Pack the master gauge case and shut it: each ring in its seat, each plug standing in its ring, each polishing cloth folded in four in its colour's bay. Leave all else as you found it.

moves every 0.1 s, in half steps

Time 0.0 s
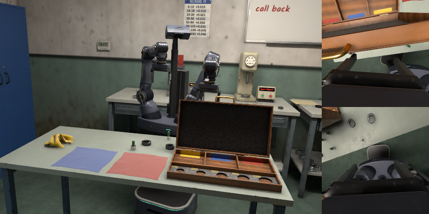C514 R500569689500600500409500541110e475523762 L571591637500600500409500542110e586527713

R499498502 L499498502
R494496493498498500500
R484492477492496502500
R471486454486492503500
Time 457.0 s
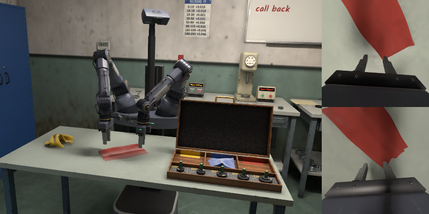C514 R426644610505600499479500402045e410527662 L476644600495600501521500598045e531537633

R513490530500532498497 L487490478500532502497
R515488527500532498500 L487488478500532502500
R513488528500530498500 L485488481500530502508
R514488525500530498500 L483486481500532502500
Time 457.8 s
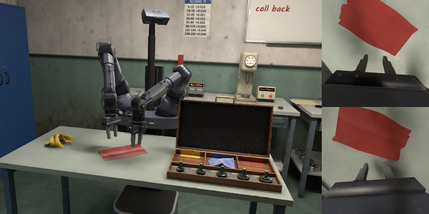C514 R432640620506600495438500422042e416519669 L469640592494600505562500579043e530544629

R521488520498530499505 L479488489500532502500
R523488517498532499500 L475488489500532502500
R521488518498532499500 L477490491500532502500
R523488517500532498500 L476490493500532502500
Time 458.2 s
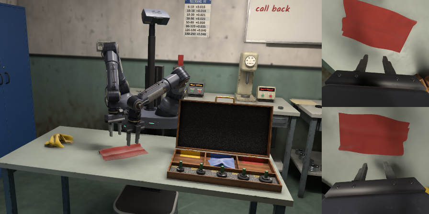C514 R436638623506600492422500438047e421516672 L464638589494600507579500562043e527548627

R522488513498530499497 L474490494500530502500
R517492510498524499500 L481490496500524500500
R512492509500518500500 L485492499502518500500
R506496507500510500507 L492494500500510500500
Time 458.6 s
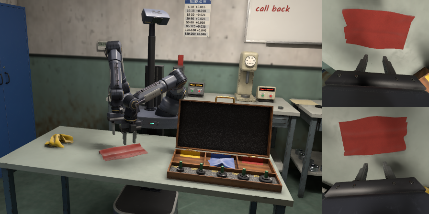C514 R439636625505599491413500451044e426514675 L460636588495599510587500548043e523550626

R503498503
hold
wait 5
Le490494502
Le481482508
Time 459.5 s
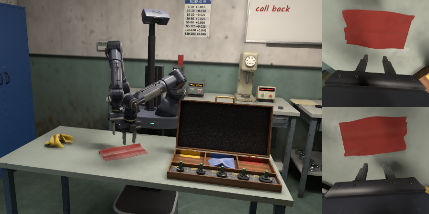C514 R439636625505599490412500452044e426513675 L460636588495599509588500548043e522550626

L500498502e476478512
Le483486508
hold
hold
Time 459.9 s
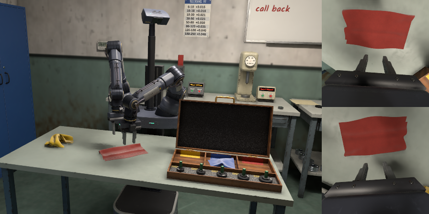C514 R439636625505599490412500452044e426513675 L460636588495599509588500548043e519546628

hold
R503510497 L497512507502500501500
R506526490498500499503 L493526514
R510544481495500497500 L489544521505500503500
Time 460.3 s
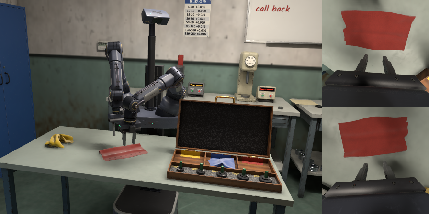C514 R440639624505599490412500452044e427515673 L460639589494599510588500548043e519548627

R513554476495500497500 L487554524505500503503
R513554478495500497495 L489558523505500503500
R510548483495500497500 L492550518505500503500
R506538492 L496538511
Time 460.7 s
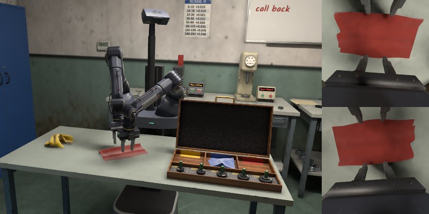C514 R442650620507599487412500452047e429523664 L457650593492599514588500548043e518554625

R502530500498500500505 L499530506500500500503
R500526502500500500500 L500524502498500500496
R498522500 L500520502
R498520500 L500518502
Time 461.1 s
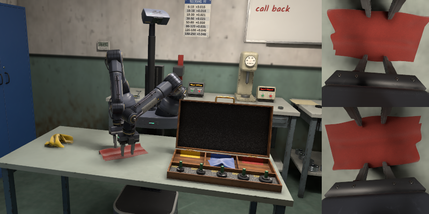C514 R442656619507599487412500452042e429527659 L457656594492599514588500548046e517557624

R500516502 L499516502500500500506
R501510504 L498510500
R501508504 L500506500
L500506502
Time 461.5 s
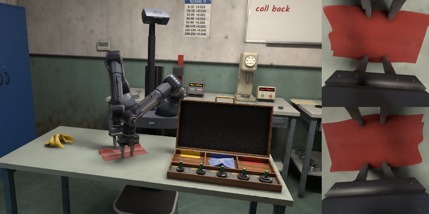C514 R442657619508599486412500452041e429528658 L457657593492599514588500548042e516558623

hold
R500508502500500500494 L500506502500500500493
hold
hold
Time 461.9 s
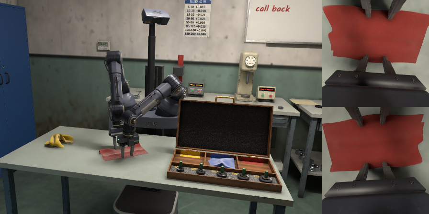C514 R442657619508599487412500452041e429528658 L457657593492599514588500548041e516558623

L500506502500500500504
hold
hold
R499508502500500500494 L500506502500500500494
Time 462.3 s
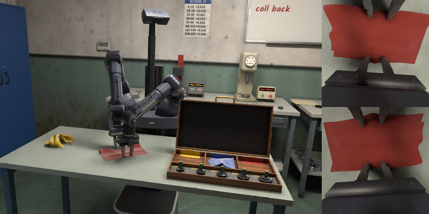C514 R443657619508599487412501452031e429528658 L457657593492599514588500548036e516558623

hold
hold
hold
hold
hold
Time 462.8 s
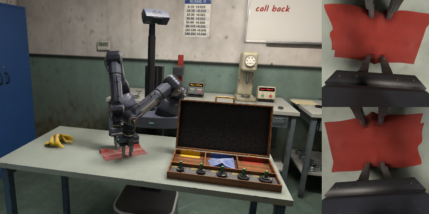C514 R443657619508599487412501452031e429528658 L457657593492599514588500548031e516558623

R499508502500500502494 L501506504500500500495
hold
hold
hold
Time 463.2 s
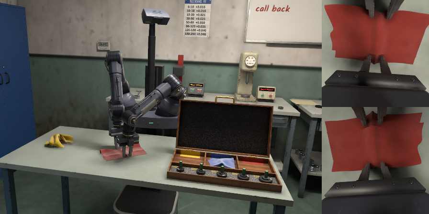C514 R443657619508599487413500452027e429528658 L457657593492599513588500548026e516558624

hold
hold
R499508502500500500494 L501506504500500502494
hold
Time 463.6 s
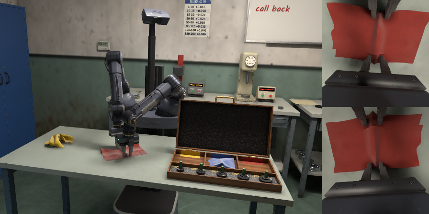C514 R443657619508599487413501451021e429528658 L457657593492599513588501548026e516558624

hold
hold
hold
hold
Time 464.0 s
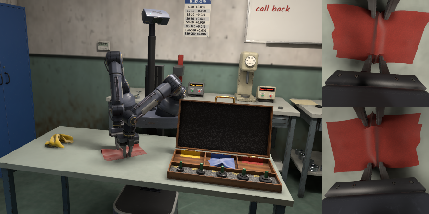C514 R443657619508599487413501451021e429528658 L457657593492599513588501548020e516558623

R497508503498500500493 L500506502502500500494
hold
hold
R499508502500502502504
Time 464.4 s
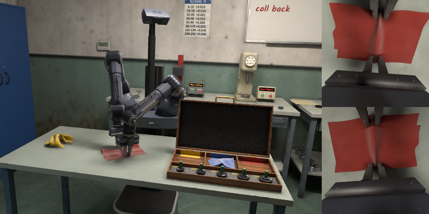C514 R443657619508599486413500451015e429528658 L457657593492599514588500548015e516559623

hold
hold
R497508503500500500495 L501506504500500500495
hold
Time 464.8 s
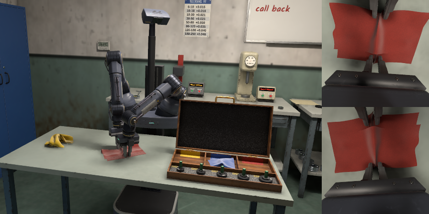C514 R443657619508599486412501452015e429528658 L457657593492599514588500548015e516559623

R499508502500500500494
hold
R497508503500500502500
hold
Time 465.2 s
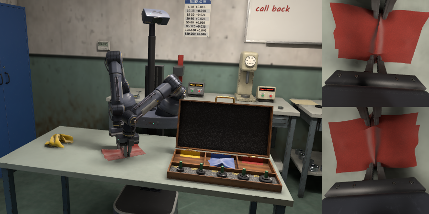C514 R443657619508599486412500452010e429528658 L457657593492599514588500548010e516558623

R497508503500500502497 L500506502500500500497
hold
L501506504500500500503
hold
L500506502500502500495
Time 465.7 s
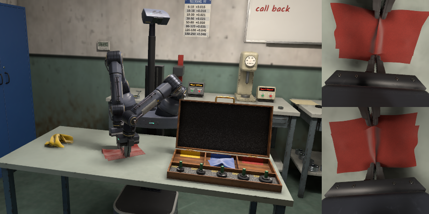C514 R443657619508599487412500452005e429528658 L457657593492599514588501548005e516558623

hold
hold
L501506504
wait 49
R497506503
L501504504
R497504503 L501502504
R497502503 L501500504
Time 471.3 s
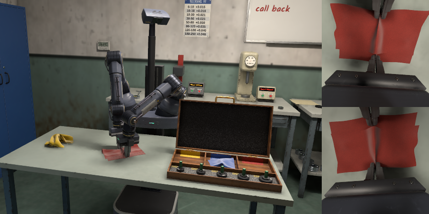C514 R443657619508599487412500452005e429528658 L457657593492599514588501548002e516558623

R497500503 L501498504
R499494504 L501494504
R499488504500500500495 L501488504
R500480502 L500480502
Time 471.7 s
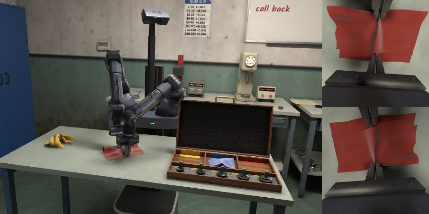C514 R442656619507599487412500452004e429527659 L457657593492599514588500548002e517557624

R500476502 L500474502
R500474502 L500472502
R500472502 L500472502
R499470502 L500472500
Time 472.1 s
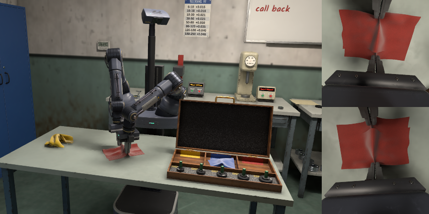C514 R442651619508599487412500452002e428524662 L457651593492599514588501548002e517554625

R499472502 L500474500
R501478504 L500478502
R500484502 L500482502
R500492502 L500490502
